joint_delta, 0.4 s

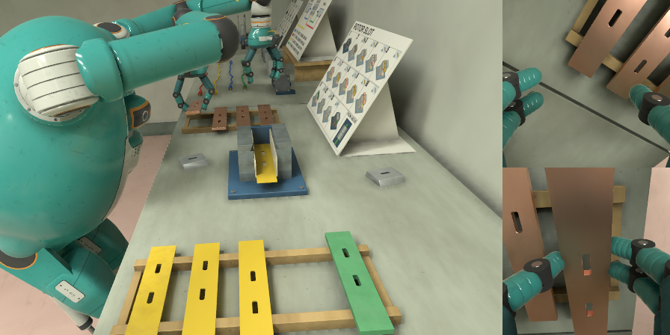R joints 125 1 -71 83 -85 92 115, 294 221 67, 0 0 -100, -99 12 0, 34, tips 0 -26 144, 12 25 146, -12 25 146. L joints 101 79 -59 99 -81 100 -112, 513 297 121, 0 0 -100, -92 -40 0, 74, tips 0 46 146, 12 -45 147, -12 -45 147. Torso joints 402. Base. Camera 305 -941 401, 11 90 -43, 99 -15 -5

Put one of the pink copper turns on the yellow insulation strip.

R511535521531520519503485t500527489i500479493m500480493 L500500500500500500500501t500500500i500500500m500500500 B500500500
